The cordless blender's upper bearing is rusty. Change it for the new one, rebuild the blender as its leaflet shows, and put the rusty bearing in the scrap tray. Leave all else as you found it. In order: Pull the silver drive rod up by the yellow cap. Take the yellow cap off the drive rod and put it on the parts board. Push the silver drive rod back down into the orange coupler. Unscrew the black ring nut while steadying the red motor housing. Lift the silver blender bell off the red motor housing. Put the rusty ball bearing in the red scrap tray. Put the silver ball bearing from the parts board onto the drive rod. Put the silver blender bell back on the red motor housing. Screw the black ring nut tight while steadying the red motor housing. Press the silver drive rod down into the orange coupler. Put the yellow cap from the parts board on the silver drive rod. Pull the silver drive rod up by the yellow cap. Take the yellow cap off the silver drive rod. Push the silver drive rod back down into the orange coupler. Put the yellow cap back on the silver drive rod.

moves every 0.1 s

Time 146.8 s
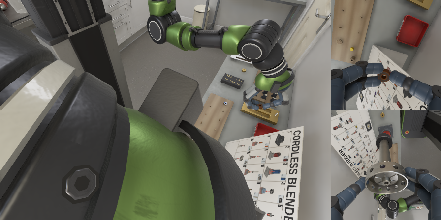C552 R503545265527588539418500557060t500462645i512539647m488538647e444565294 L578608335509599490595488471009t500513629i512488630m488487631e497574405

L552548519495484495500
L552550513495483495500
L550553506495483495500
L548554501495483495500
L546554498495484496500
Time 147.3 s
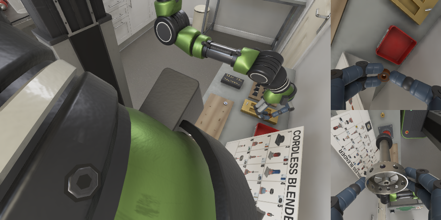C552 R503545265527588539418500557060t500462645i512539647m488538647e444565294 L600631340518597487598481497009t500513629i512488630m488487630e504573402

L542551496496485496500
L535542496496488496500
L526531497497491497500
L515518498498494498500
hold
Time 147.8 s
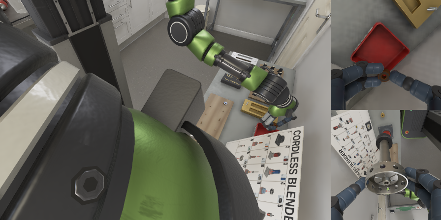C552 R503545265527588539418500557060t500462645i512539647m488538647e444565294 L613645339523596486597478512009t500513629i512488630m488487630e516569394

hold
hold
hold
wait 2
L500499500
hold
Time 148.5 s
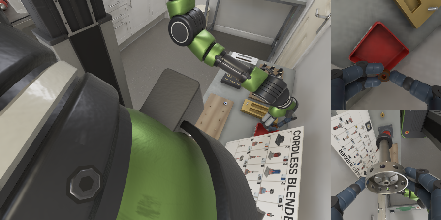C552 R503545265527588539418500557060t500462645i512539647m488538647e444565294 L613646339524596486597478513009t500513629i512488630m488487630e517568393

L500499500
L499499500
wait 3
L503510500
L506522499
L507532498
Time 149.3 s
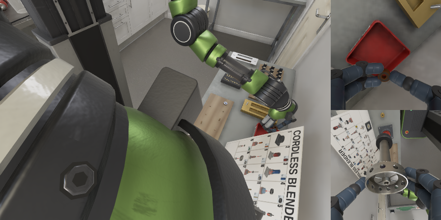C552 R503545265527588539418500557060t500462645i512539647m488538647e444565294 L614650338524596486597478513009t500513629i512488630m488487630e519567392

L506536499
L504534499
L501530500
L499526501
L498522501
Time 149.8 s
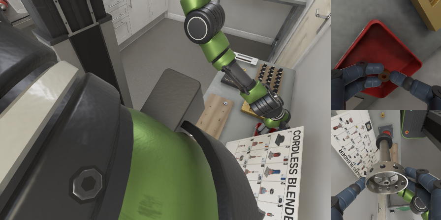C552 R503545265527588539418500557060t500462645i512539647m488538647e444565294 L616663338524596486597478513009t500513629i512488630m488487630e529561385

L498514501
hold
hold
hold
hold
hold
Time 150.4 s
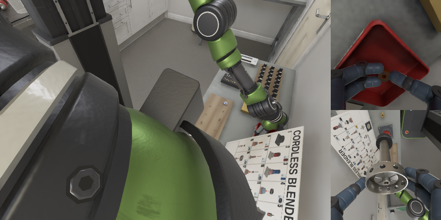C552 R503545265527588539418500557060t500462645i512539647m488538647e444565294 L616666337524596486597478513009t500513629i512488630m488487630e535556380

Lt500497498i500502499m500502499
Lt500501500i500501500m500501500
Lt500502500i500498500m500498500
Lt500503500i500497500m500497500
Lt500503500i500495500m500496500
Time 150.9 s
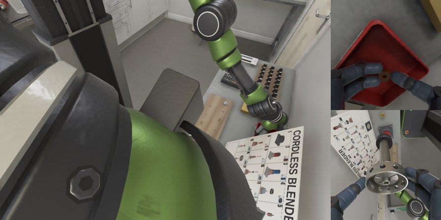C552 R503545265527588539418500557060t500462645i512539647m488538647e444565294 L616666337524596486597478513014t500516630i512486630m488485631e535556380

Lt500503500m500496500
Lt500503500i500496500m500498500
Li500497500
hold
hold
L500493501500500499500i500499500
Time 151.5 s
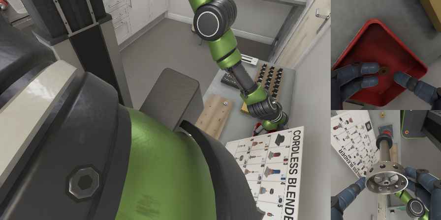C552 R503545265527588539418500557060t500462645i512539647m488538647e444565294 L616666337524596486597478513021t500520630i512482630m488482631e535556380

L499482501
L498470502
L496456505500500500500
L490452513500499501500
L480459529502498503500
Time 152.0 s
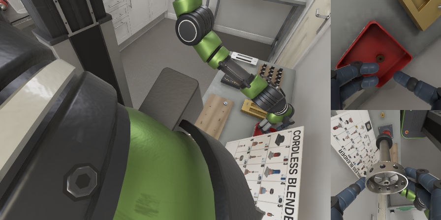C552 R503545265527588539418500557060t500462645i512539647m488538647e444565294 L615653339524596487597478514021t500520630i512481630m488482631e522565389

L471472543503497504500
L464486554504496504500
L462494559505496504500
L461499561505495505500
L461500562505495505500
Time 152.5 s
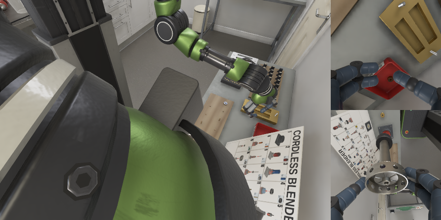C552 R503545265527588539418500557060t500462645i512539647m488538647e444565294 L600648361519598493597483518021t500520630i512481630m488482631e504573404

L460501561505495505500
L460500561505495505500
L461500559505495505500
L464500554505495504500
L470500543504496503500
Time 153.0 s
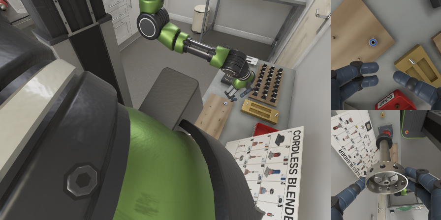C552 R503545265527588539418500557060t500462645i512539647m488538647e444565294 L584648384512599500596488524021t500520630i512481630m488482631e486575415

L479500531503497502500
L488500518
hold
L498500503501500501500
Rt500522496m500480495
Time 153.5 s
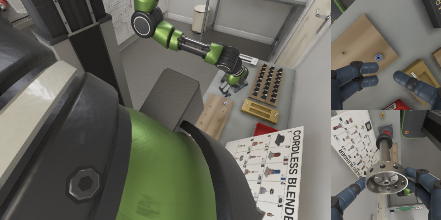C552 R503545265527588539418500557060t500462645i512539647m488538647e444565294 L580648389511599503596489525021t500520630i512481630m488482631e481574417

hold
hold
hold
L496510499500501500500t500502500i500499501m500498500
L494521497t500503500i500498501m500497500
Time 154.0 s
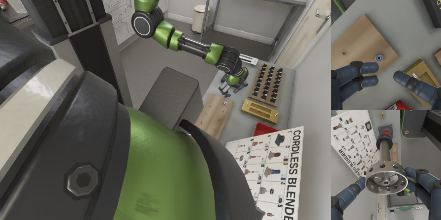C552 R503545265527588539418500557060t500461645i512538647m488537646e444565294 L580650389510599503596489525022t500521630i512481631m488481631e481574417

L493530497500502500500t500502500i500498500
L494531497
L495529498
L497525499
L498522500
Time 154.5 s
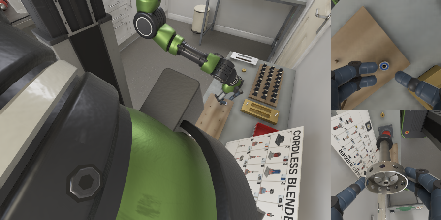C552 R503545265527588539418500557060t500461645i512538647m488537646e444565294 L578662388510599503597489523026t500522630i512479630m488479631e483574416

L499519501
L499513501
hold
L499503501
hold
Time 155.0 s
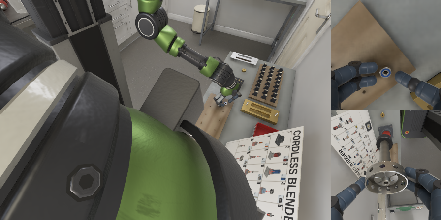C552 R503545265527588539418500557060t500461645i512538647m488537646e444565294 L578666388510599503597489523026t500522630i512479630m488479631e485575416

hold
hold
hold
L500500501
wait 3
Lt500495500i500505500m500505500
hold
Lt500495500m500505500
Lt500495500i500505500m500505500
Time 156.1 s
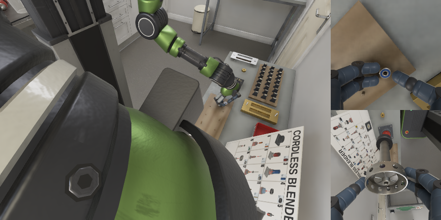C552 R503545265527588539418500557060t500461645i512538647m488537646e444565294 L578666388510599503597489523017t500518630i512483630m488483631e485575415

Lt500495500i500505500m500505500
Lt500495500i500505500m500505500
Lt500495500i500505500m500505500
Lt500497500i500505500m500505500
Lt500498499i500501499m500502499
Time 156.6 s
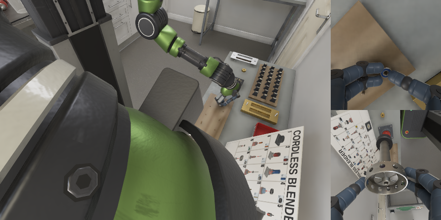C552 R503545265527588539418500557060t500461645i512538647m488537646e444565294 L578666388510599503597489523006t500512630i512489631m488489632e485575415

Lt500497497i500502498m500503497
L500501501t500496497
Lt500494497i500505498m500505497
Lt500493497
Li500506498m500506497
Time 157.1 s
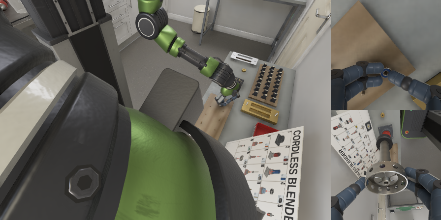C552 R503545265527588539418500557060t500461645i512538647m488537646e444565294 L578666388510599503597489523006t500511629i512488631m488488631e485575415

L500499500t500493496i500506497m500507497
L500493500
L500486500
L499474501
L498464500
L495454495500502500500
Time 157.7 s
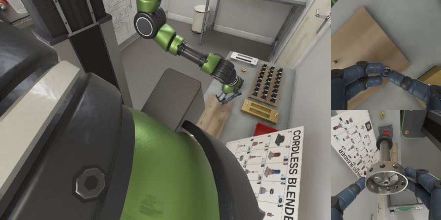C552 R503545265527588539418500557060t500461645i512538647m488537646e444565294 L578660388510599503597489523006t500511629i512488631m488489631e483574417

L491448488500504500500
L483447476500509500500
L477449465500512500500
L472452458500515500500
L470454454500516500500
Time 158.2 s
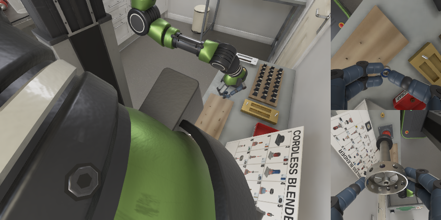C552 R503545265527588539418500557060t500461645i512538647m488537646e444565294 L572639378511599502599489512006t500511629i512488631m488489631e477574421

L469454453499517501500
L468454452499517501500
L467454451499517501500
L467454451500517500500
L467454451500517500500
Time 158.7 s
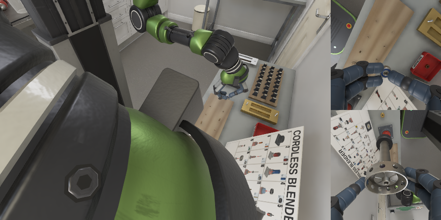C552 R503545265527588539418500557060t500461645i512538647m488537646e444565294 L560621359512599499599488489006t500511629i512489631m488489631e479573425

L468454451499517501500
L468454451499517501500
L468453451499517501500
L468453452500517501500
L468453452500517501500
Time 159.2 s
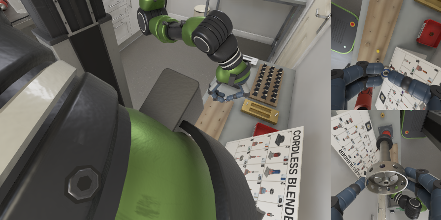C552 R503545265527588539418500557060t500461645i512538647m488537646e444565294 L548603339511599497593488466006t500511629i512489631m488489631e486574419

L469453452500517501500
L468453452500517501500
L467455452499516500500
L466459452499515500500
L466466451499512500500
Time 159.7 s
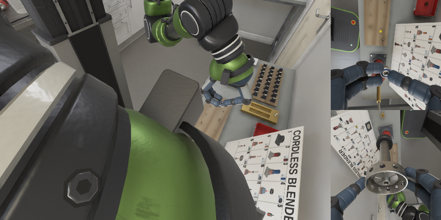C552 R503545264527588539418500557060t500461645i512538647m488537646e444565294 L536585319510599494583488446006t500511629i512489631m488489631e493574403

L465473450500510501500
L465481449
L466488451500504501500
L471494459
L477497469
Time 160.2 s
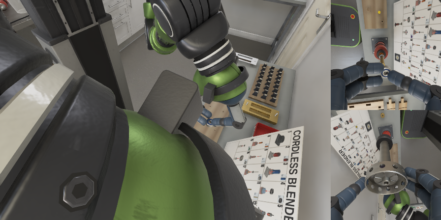C552 R503545264527588539418500557060t500461645i512538647m488537646e444565294 L523578298509599494578489439006t500511629i512489631m488489631e493570385

L486498482
L493499492
hold
hold
hold
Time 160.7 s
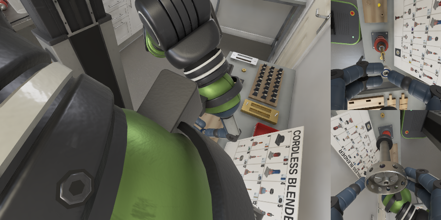C552 R503545265527588539418500557060t500461645i512538647m488537646e444565294 L519577293509599494578489438006t500511629i512489631m488489631e493569381

hold
hold
Lt500492496i500507497m500508496
L500499503
hold
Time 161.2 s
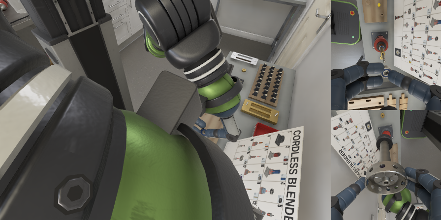C552 R503545264527588539418500557060t500461645i512538647m488537646e444565294 L519577293509599494578489438005t500512630i512489631m488489631e493569381

hold
hold
hold
L500505502499500498500
L500511502497500497500
L500515502497500496500
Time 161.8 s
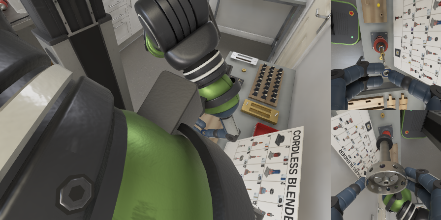C552 R503545264527588539418500557060t500461645i512538647m488537646e444565294 L519579294510599493578488439005t500512630i512489631m488489631e492569382

L501515503496500496500
hold
L501506502
hold
hold
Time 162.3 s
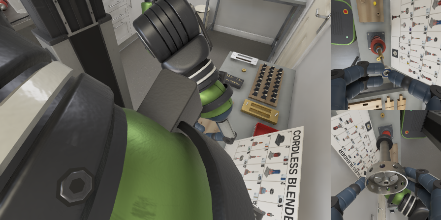C552 R503545264527588539418500557060t500461645i512538647m488537646e444565294 L520583294514599490577483439005t500512630i512489631m488489631e492571386

hold
L499499502
hold
hold
hold
L499499502
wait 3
L500501502
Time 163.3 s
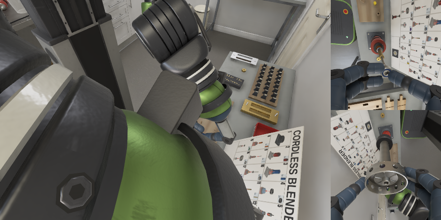C552 R503545264527588539418500557060t500461645i512538647m488537646e444565294 L519583294514599490577483439005t500512630i512489631m488489631e492571387

L500502502
L500503502t500491494i500505497m500506496
L500504502
L500504502
L500504502
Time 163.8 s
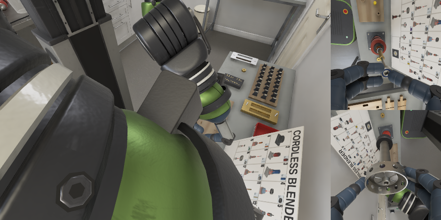C552 R503545264527588539418500557060t500461645i512538647m488537646e444565294 L520584294514599489577483439005t500512630i512489631m488489631e492571387

L500504501
L500504501
L500505501
L500506502
L500506502
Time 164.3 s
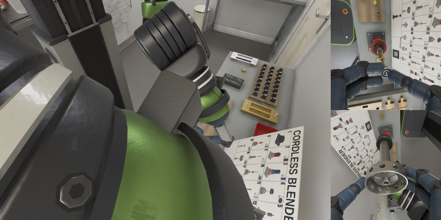C552 R503545264527588539418500557060t500461645i512538647m488537646e444565294 L520586294514599490577483439005t500512630i512489631m488489631e492571388

L500506502
L499506502
L499507502
L499507502
L500508501
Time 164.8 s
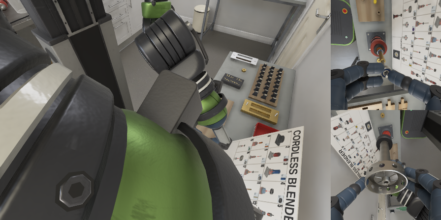C552 R503545264527588539418500557057t500462645i512537647m488536646e444565294 L519589294514599490577483439005t500511629i512489631m488489631e491571389

Rt500523494i500482496m500482497 L500508501
Rt500523494m500483497 L500507501
L500507502
Rt500521495i500482497 L500498502
hold
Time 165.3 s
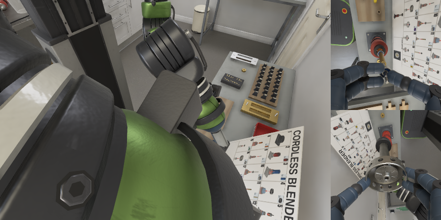C552 R503545264527588539418500557051t500467644i512538647m488531645e444565294 L519592294514599490577483439002t500510628i512489630m488491630e491572390

Rt500521495i500478496
Rt500520495m500486497 Lt500498500i500503499m500503500
hold
Lt500498500i500503500
Lt500497499m500503499
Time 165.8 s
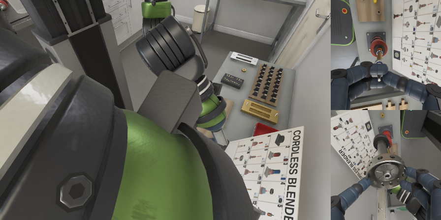C552 R503545264527588539418500557052t500466645i512539647m488531646e444565294 L520591294514599490577483439000t500504626i512495628m488495629e491572390

Lt500497499i500503499m500503499
Lt500497499i500503499
Lt500497499m500504499
Li500503499
hold
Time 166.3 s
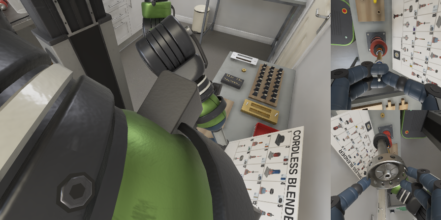C552 R503545264527588539418500557054t500465645i512541647m488531646e444565294 L520591294514599489577483439000t500503626i512495629m488496629e491572390

Lt500496498i500504498
Lm500504498
hold
hold
hold
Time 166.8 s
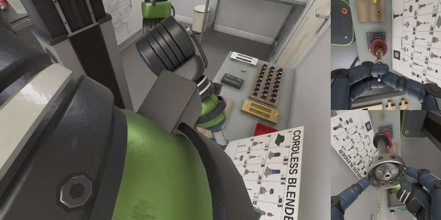C552 R503545264527588539418500557054t500465645i512541647m488531646e444565294 L520591294514599489577483439000t500503627i512496629m488496629e491572390

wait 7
Lt500497499i500503499m500503499
Lt500506501i500495500m500495500
Lt500513502i500489501m500489501
Lt500517502i500483501m500485500
Lt500517502i500484501m500484501
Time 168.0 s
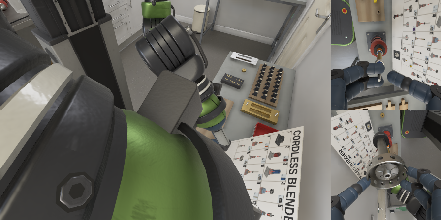C552 R503545264527588539418500557054t500465645i512541647m488532646e444565294 L520591294514599489577483439009t500514628i512487630m488488630e491572390

hold
hold
hold
L499500502501500501500
L496502504503500504500
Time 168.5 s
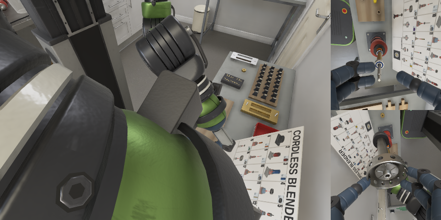C552 R503545264527588539418500557054t500465645i512541647m488532647e444565294 L519591294513599490577483439031t500525630i512476630m488477631e491572390

L495506505505500506500
L496514504
L498520503503500503500
L500523501
L501520501
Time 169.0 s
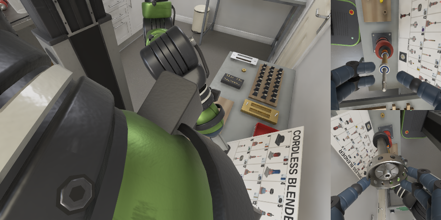C552 R503545264527588539418500557054t500465645i512541647m488532647e444565294 L518596295508600495578490438031t500525630i512476630m488477631e492571389

L501514501
hold
hold
hold
hold
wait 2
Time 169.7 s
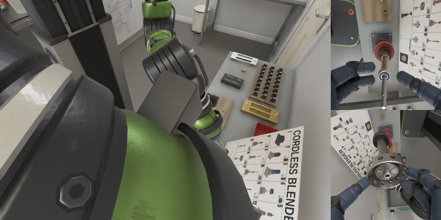C552 R503545264527588539418500557054t500465645i512541647m488532647e444565294 L518600294508600495578491438031t500525630i512476630m488477631e492572390

hold
L500499501
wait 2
Lt500495500i500505500m500505500
hold
Lt500495500m500505500
Lt500495500i500505500m500505500
Lt500495500i500505500m500505500
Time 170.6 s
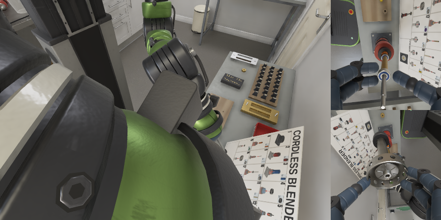C552 R503545264527588539418500557054t500465645i512541647m488532647e444565294 L519600294508600495578491438019t500518630i512482630m488483631e492572390

Lt500495500i500505500m500505500
Lt500495500i500505500m500505500
Lt500495500i500505500m500505500
Lt500499500i500501500m500501500
Lt500498498i500501499m500501499
Lt500496496i500502498m500503498
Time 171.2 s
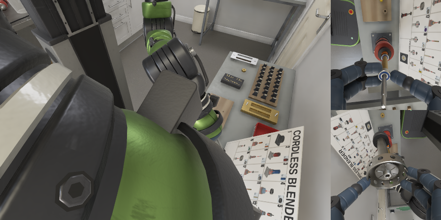C552 R503545264527588539418500557054t500465645i512541647m488532647e444565294 L518600294508600495578491438011t500514630i512486631m488487631e492572390

Lt500494496i500504498
L501500501500500501500t500495497m500504498
L502499500502500503500i500504498
L504499498503500504500m500505497
L505499497504500506500
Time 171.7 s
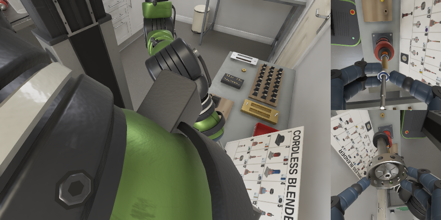C552 R503545264527588539418500557054t500465645i512541647m488532647e444565294 L519600294505600496578493438009t500513628i512487630m488487631e492571389

L505499498504500505500
hold
hold
L500499501500500501500
hold
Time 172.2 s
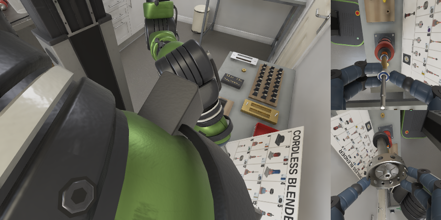C552 R503545264527588539418500557054t500465645i512541647m488532647e444565294 L520600293501600500578499438009t500513628i512487630m488487630e494570386

hold
hold
Lt500497499m500504499
Lt500499499i500501499m500502499
Lt500501500i500499500m500499500
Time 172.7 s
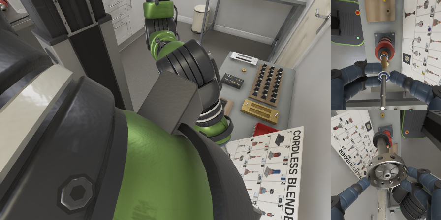C552 R503545264527588539418500557054t500465645i512541647m488532647e444565294 L520600293500600500578499438010t500514629i512486630m488487630e494570385

Lt500502500i500498500m500498500
Lt500503500i500497500m500497500
Lt500504500i500496500m500496500
Lt500510500i500490500m500490500
Lt500518503i500482503m500482502
